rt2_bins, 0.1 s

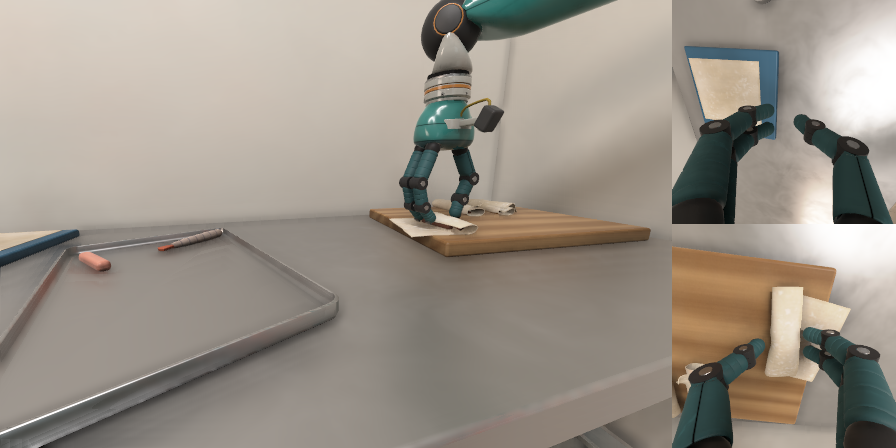R 506 -296 895, 0 -3 -100, -8 100 -3, 42, tips 0 -30 146, 12 29 147, -12 29 147. L 507 308 935, 19 0 -98, -98 1 -19, 21, tips 0 20 145, 12 -19 146, -12 -18 147. Base. Head -18 12. Camera 183 -29 956, 93 -30 -21, -31 -95 0

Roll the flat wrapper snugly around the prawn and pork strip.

0 128 128 130 128 128 128 171 128 128 128 128 128 128 128 128 128 128 128 128 128 128 128 211 128 128 128 128 128 128 128 128 128 128 128 128 128 128
